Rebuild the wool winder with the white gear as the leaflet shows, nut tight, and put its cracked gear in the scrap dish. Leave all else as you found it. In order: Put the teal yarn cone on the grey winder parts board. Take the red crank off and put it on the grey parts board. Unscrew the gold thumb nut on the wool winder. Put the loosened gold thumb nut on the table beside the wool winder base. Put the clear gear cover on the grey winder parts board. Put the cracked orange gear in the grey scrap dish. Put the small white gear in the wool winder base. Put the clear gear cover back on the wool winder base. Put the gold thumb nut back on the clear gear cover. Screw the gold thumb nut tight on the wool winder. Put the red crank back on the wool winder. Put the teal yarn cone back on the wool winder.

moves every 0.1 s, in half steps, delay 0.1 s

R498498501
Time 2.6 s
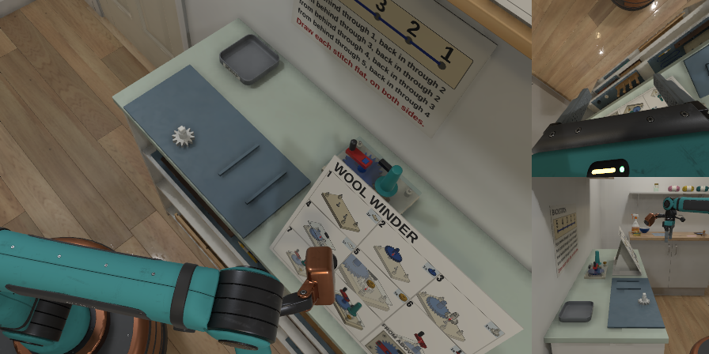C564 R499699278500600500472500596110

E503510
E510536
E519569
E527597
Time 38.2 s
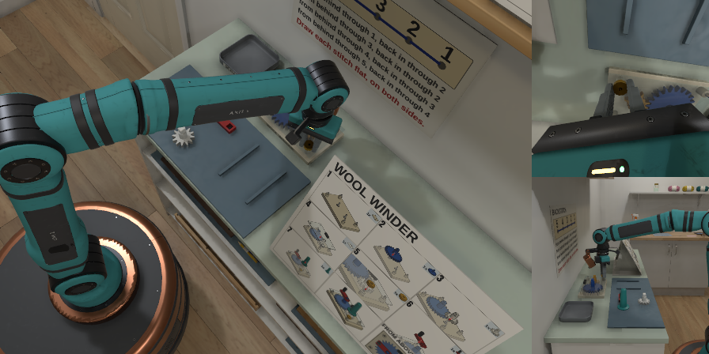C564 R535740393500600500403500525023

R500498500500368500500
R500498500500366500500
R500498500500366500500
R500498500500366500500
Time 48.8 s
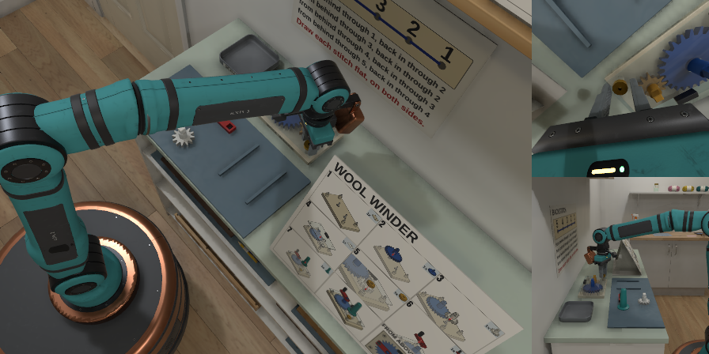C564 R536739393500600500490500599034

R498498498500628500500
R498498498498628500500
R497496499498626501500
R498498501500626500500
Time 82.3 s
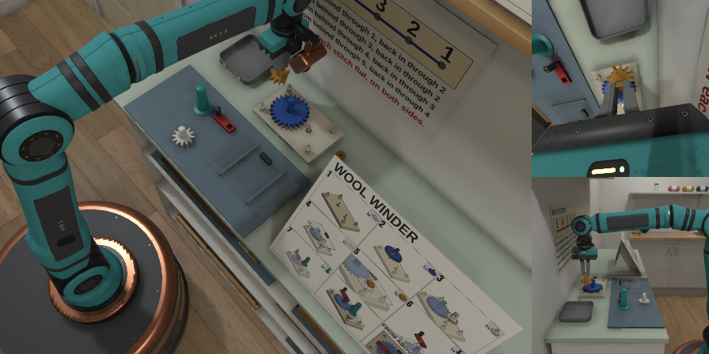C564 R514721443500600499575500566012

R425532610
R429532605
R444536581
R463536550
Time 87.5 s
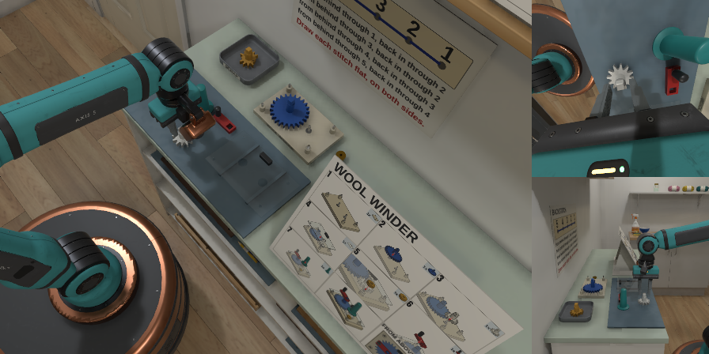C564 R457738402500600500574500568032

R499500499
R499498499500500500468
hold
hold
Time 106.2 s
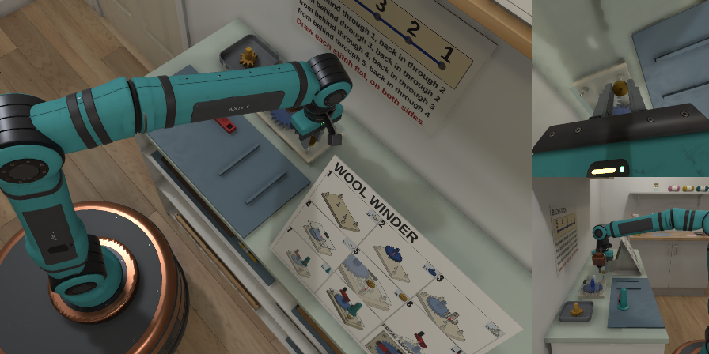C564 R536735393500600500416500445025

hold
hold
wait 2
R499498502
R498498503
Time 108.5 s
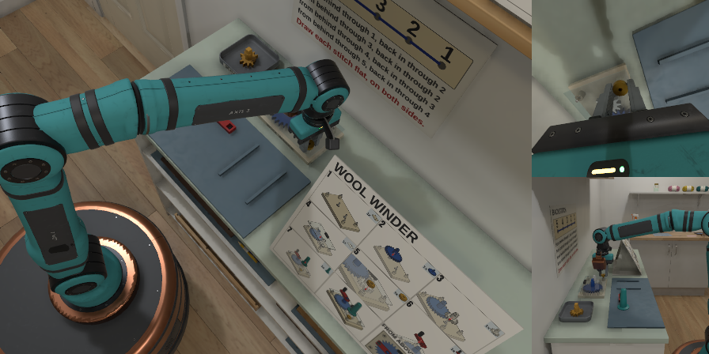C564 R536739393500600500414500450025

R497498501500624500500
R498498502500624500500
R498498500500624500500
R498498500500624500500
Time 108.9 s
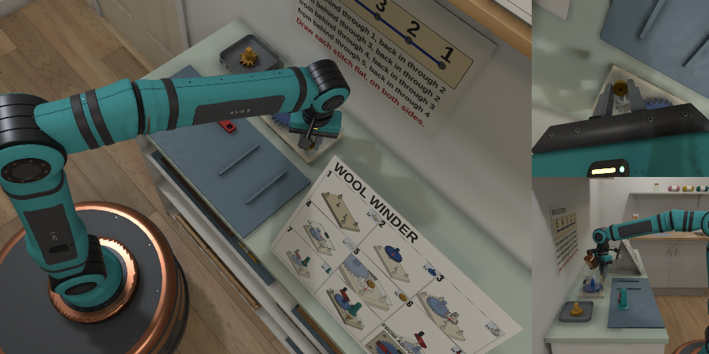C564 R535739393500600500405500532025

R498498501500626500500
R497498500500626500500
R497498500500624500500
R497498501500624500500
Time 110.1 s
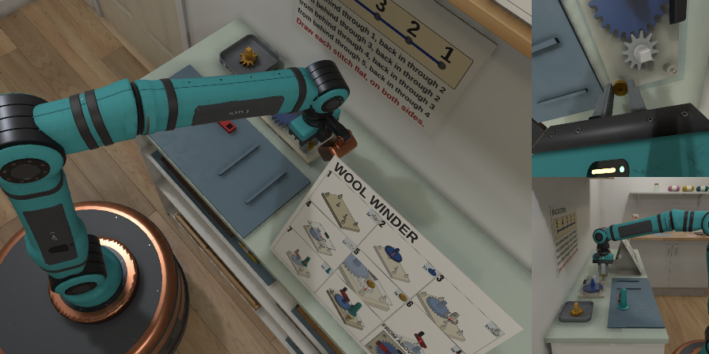C564 R536739394500600500589500545025

R496498499500624500500
R496498499500624500500
R496498498500624502500
R498498498500624502500
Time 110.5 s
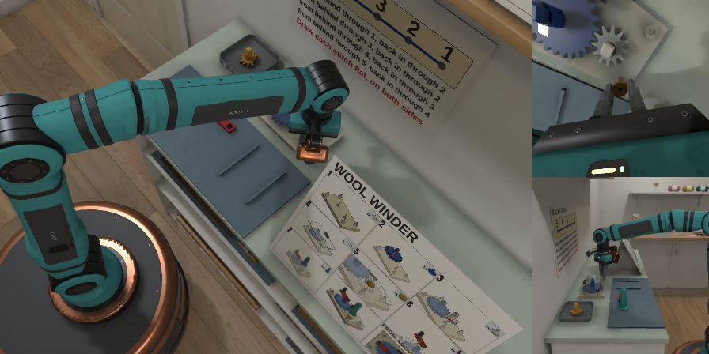C564 R536739394500600500595500469025

R497498499501616502500
R497498500500580500500
hold
hold
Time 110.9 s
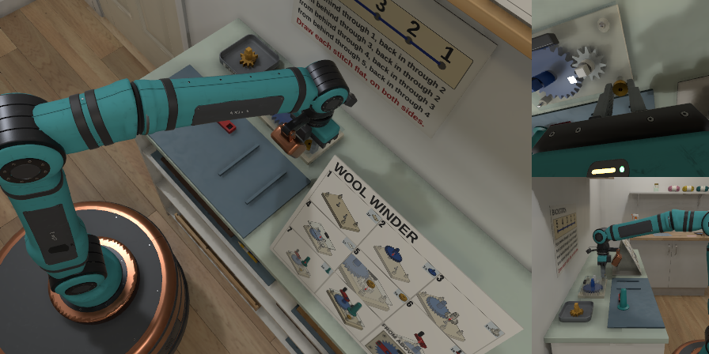C564 R536739393500600500558500419025

hold
hold
R497498498500498500515
R497498498500488500509
R498498499500450500500
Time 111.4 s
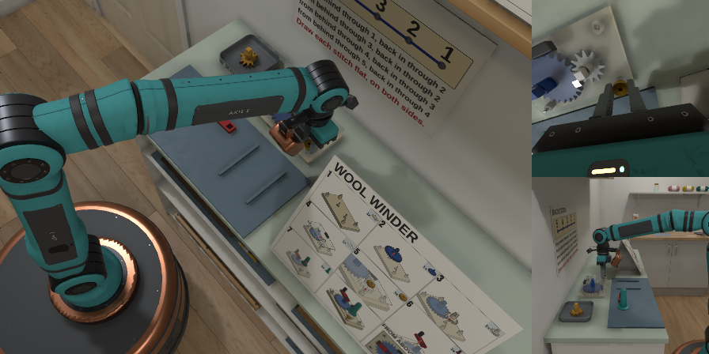C564 R536740393500600500557500418037

R499498502500410500500
R499498502500382500500
R497496500500374500500
R497496499500372500500
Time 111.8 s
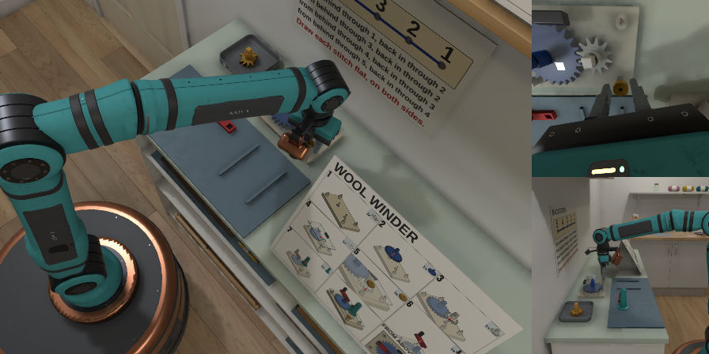C564 R536740394500600500592500461034

R497496499500372500500
R498498498500372500500
R498498498500374500500
R499496497501374498500
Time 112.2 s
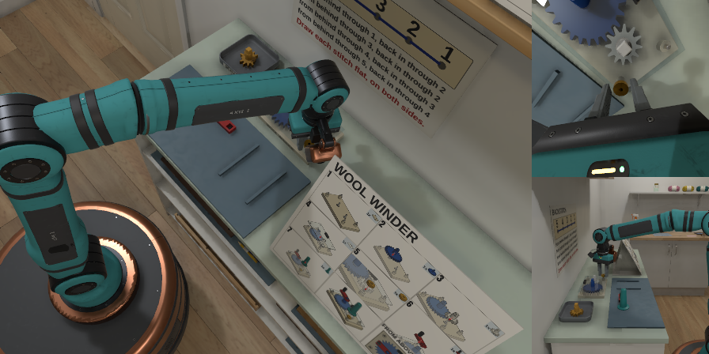C564 R535739394499600500592500539034

R500496500501374498500
R498496499501372498500
R499498498500372500500
R497498499500374500500
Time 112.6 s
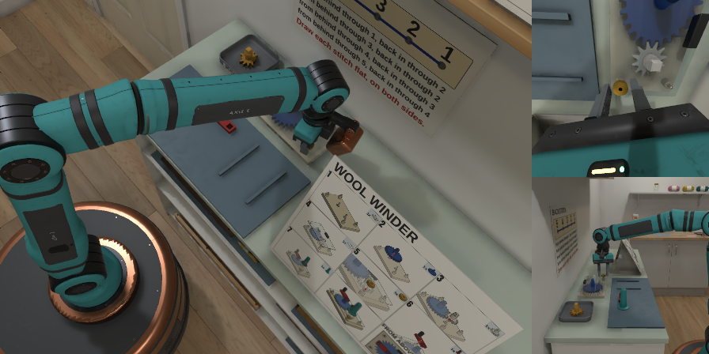C564 R535739393500600500536500593034

R498498499500374500500
R498496500500374498500
R498496500500372498500
R498496499500372500500
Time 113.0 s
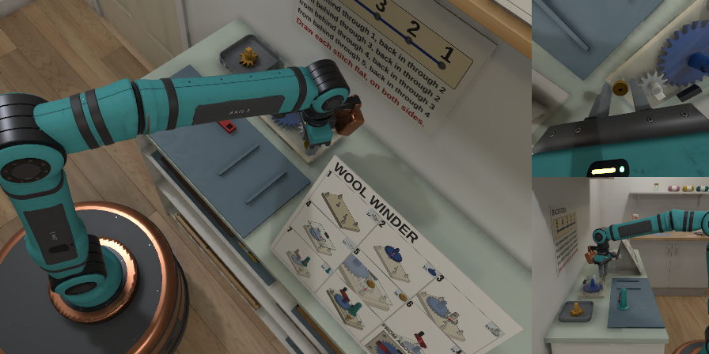C564 R535739393500600500458500591034

R498498499502374501500
R499498499501374501500
R499496498500374500500
R499496498500372500500
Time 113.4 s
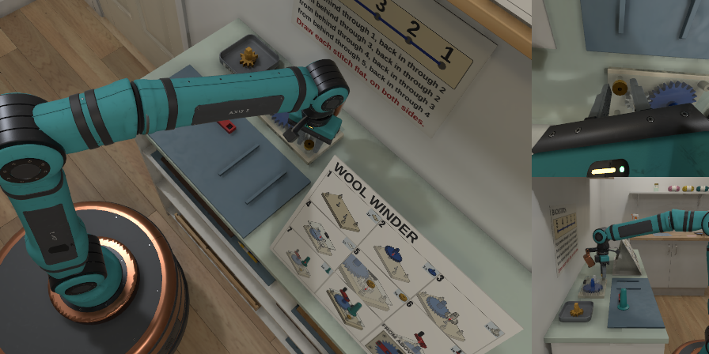C564 R535739393500600500406500533034

R500496500500372500500
R500498500500374500500
R498498500500374500500
R498498499500374500500
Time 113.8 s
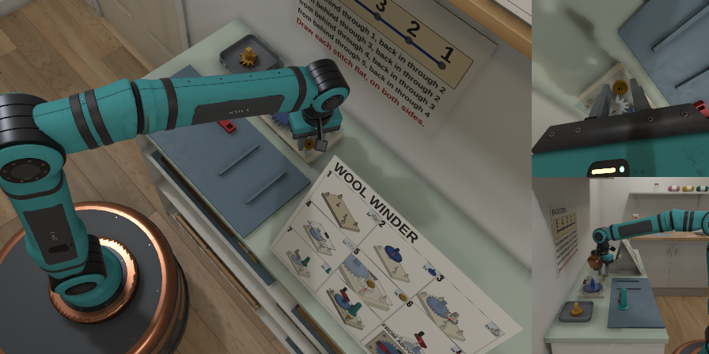C564 R536739393500600500411500455034

R498496499500372500500
R499496499500372500500
R499496498500372500500
R497498499500394500500
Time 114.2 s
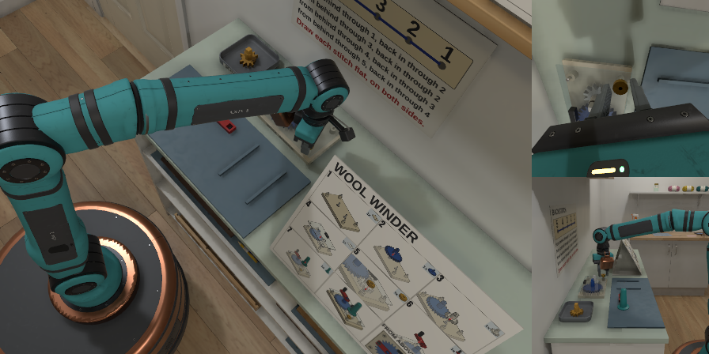C564 R536739393500600500470500404034

R498498498500436500500
hold
hold
hold
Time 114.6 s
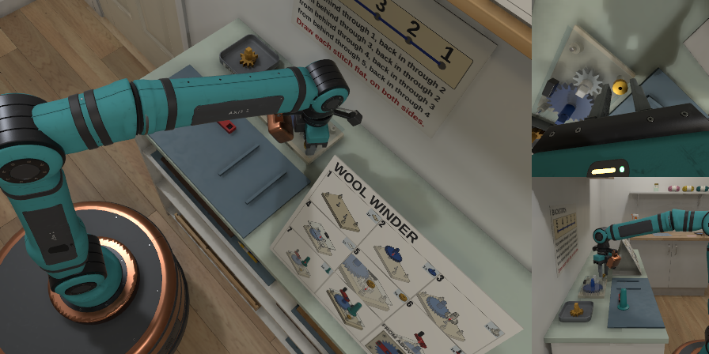C564 R536739393500600501509501400034

R498498500500500500484
hold
hold
hold
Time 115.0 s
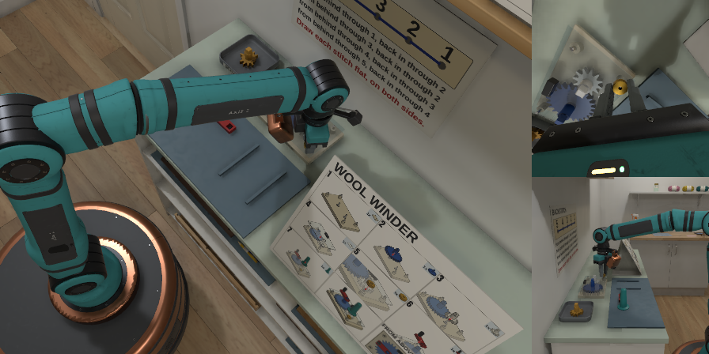C564 R536739393500600500509500400024

R500498500500506500500
R500498500500542500493
R498498498500586500504
R498498498500618500500
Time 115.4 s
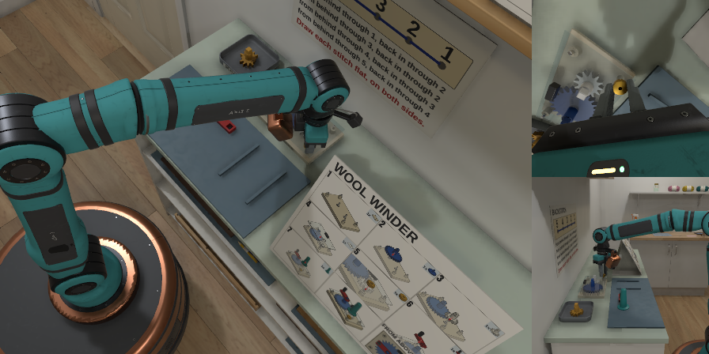C564 R536739393500600500485500401023

R498498498500628500500
R497498499500630500500
R497498499500630500500
R499498499500630500500
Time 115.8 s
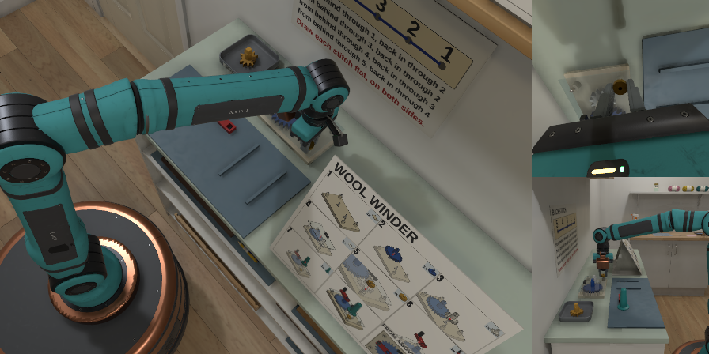C564 R536739393500600500418500443023

R498498499500630500500
R498498499500630500500
R498498500500630500500
R498498498500630500500
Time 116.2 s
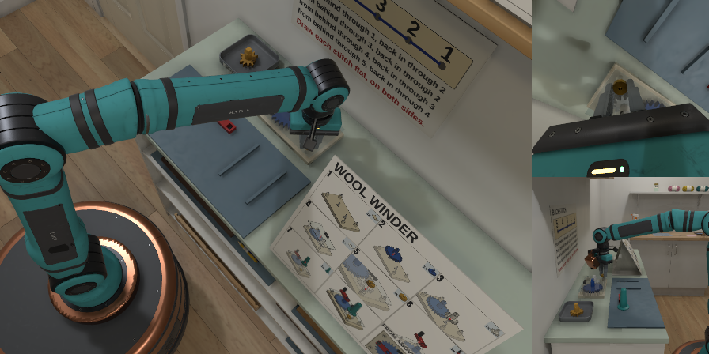C564 R536739393500600500402500521023

R498498498500630500500
R497498499500630500500
R497498500500632500500
R497498497500632500500
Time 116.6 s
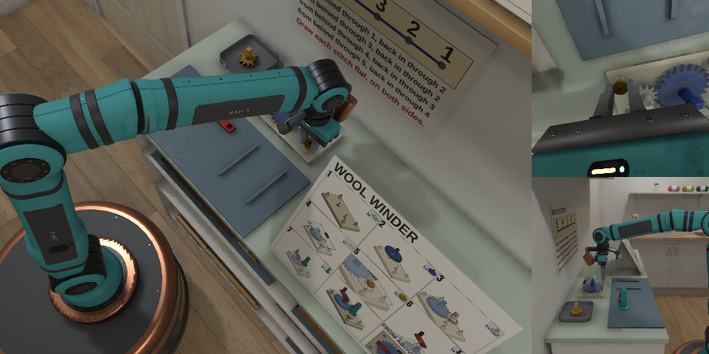C564 R535739393500600500449500586023

R497498498500630500500
R496498499500630500500
R498498500500630500500
R498498500500630500500
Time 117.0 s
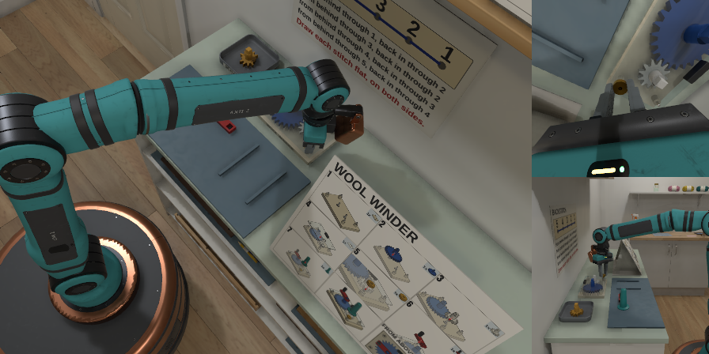C564 R536739393500600500528500596023

R498498499500630500500
R497498499500630500500
R497498500500630500500
R497498500500630500500
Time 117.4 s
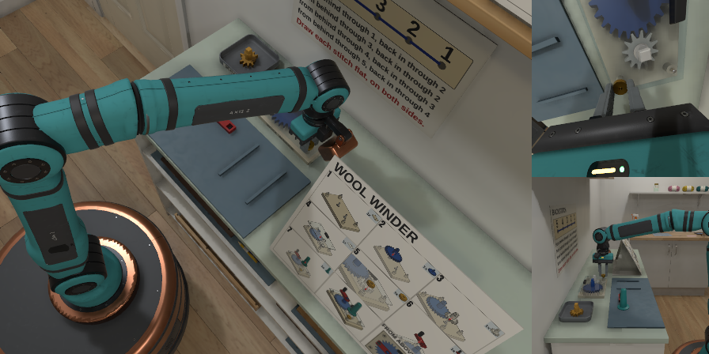C564 R536739393500600500589500545023

R498498499500632500500
R498498499500632500500
R498498500500630500500
R498498500500630500500
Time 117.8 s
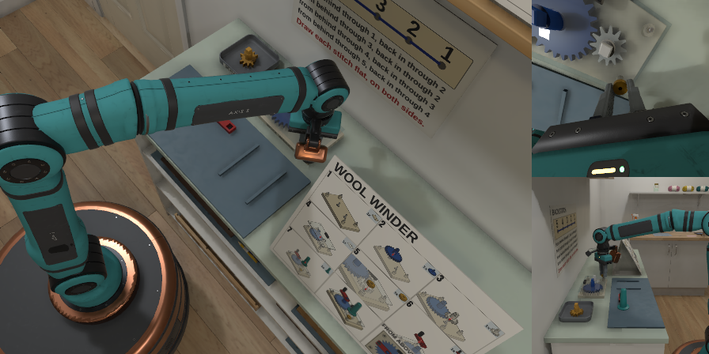C564 R536739393500600500593500464023

R497498499500626500500
R497498499500590500500
hold
R498498499500512500500
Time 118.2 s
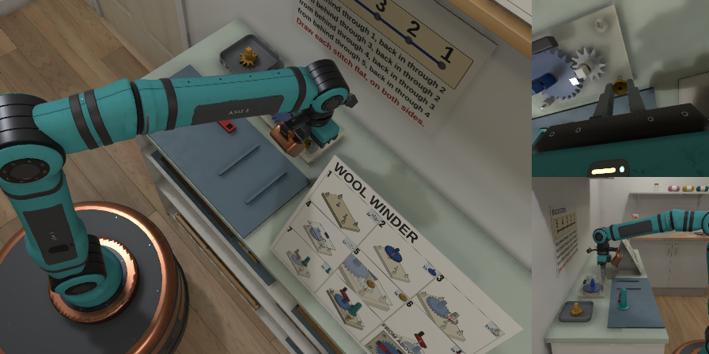C564 R536739393500600500557500418023

hold
hold
R498498499500498500515
R498498499500488500511
R498498499500450500500
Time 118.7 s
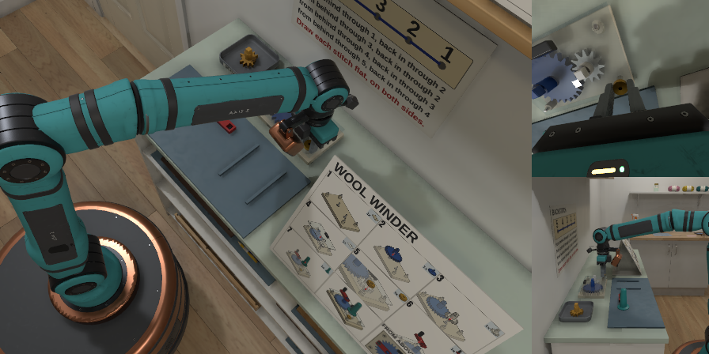C564 R536739393500600500557500418023

R498498499500410500500
R497498500500382500500
R497498500500374500500
R497496499500374500500
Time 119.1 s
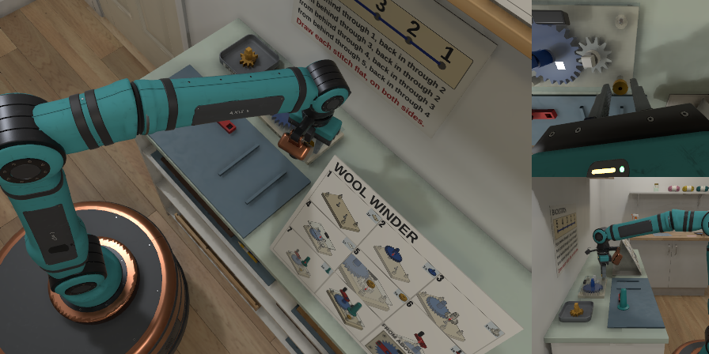C564 R536739393500600500592500461034

R497496499500374500500
R498498498500372500500
R498498500500372498500
R500498500501372498500
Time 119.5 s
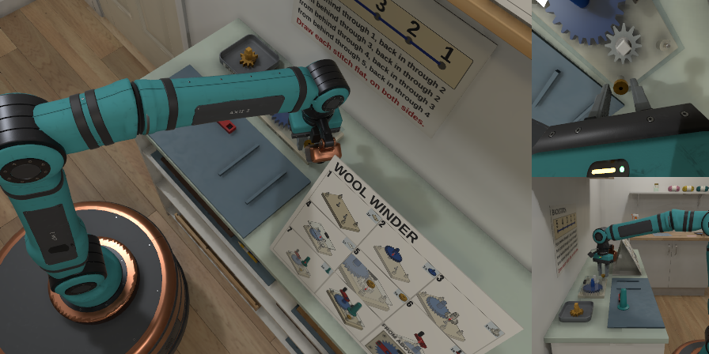C564 R535739393499600500592501539034

R498498499501374498500
R498498499500374500500
R499498498500374500500
R497498499500372500500
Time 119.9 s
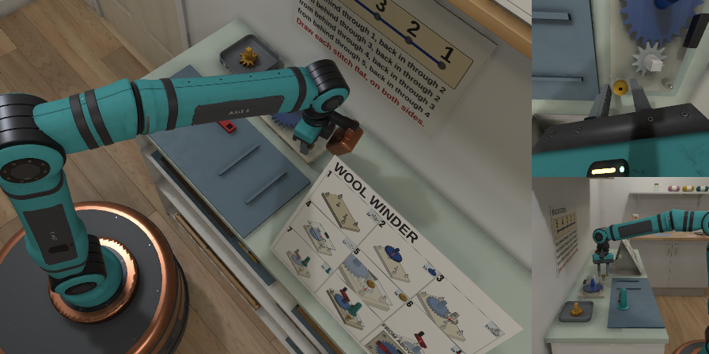C564 R535739393500600500536500593034

R498498499502372499500
R498498500502374500500
R498496500500374500500
R498498499500374500500
